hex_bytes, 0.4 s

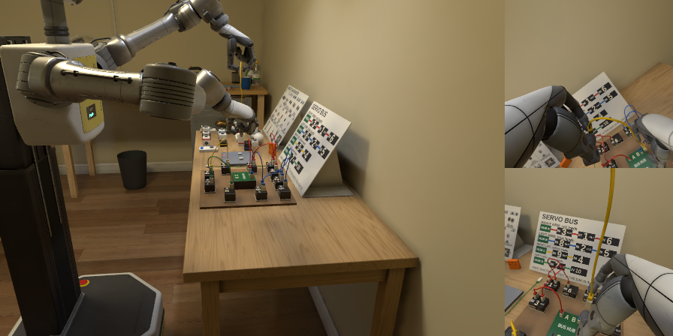R -34 305 1162, -4 88 47, 99 -1 10, 16, tips 16 28 123, 18 73 123, 7 47 80, -11 44 71. L -38 107 1216, 0 100 0, -99 0 -12, 0, tips 18 -39 122, 19 -63 123, 7 -49 67, -11 -46 60. Base. Camera 1285, 0 35 94, 100 -1 0

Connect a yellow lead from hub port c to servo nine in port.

7EA80E7E3793800879D83800800800800800800800800800800800800800800800800800800FF68007FC7F7800800800800800800800800800800800800
